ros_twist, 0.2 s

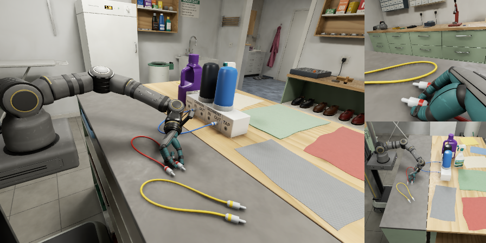R 437 -309 871, 9 -76 -64, -99 -11 0, 4, tips 14 27 105, 13 51 106, 6 36 62. Base. Camera 164 -713 1248, 52 74 -42, 83 -55 5

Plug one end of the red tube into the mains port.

twist: {linear: {x: 0.000, y: 0.000, z: 0.017}, angular: {x: 0.00, y: 0.00, z: 0.00}}
gripper: {position: 0.000}
thumb: {thumb_x: 0.007, thumb_y: 0.058, thumb_z: -0.026}
index: {index_x: 0.011, index_y: -0.055, index_z: -0.026}
middle: {middle_x: 0.000, middle_y: 0.001, middle_z: -0.006}
cmd_vel: {linear: {x: 0.000, y: 0.000}, angular: {z: 0.00}}
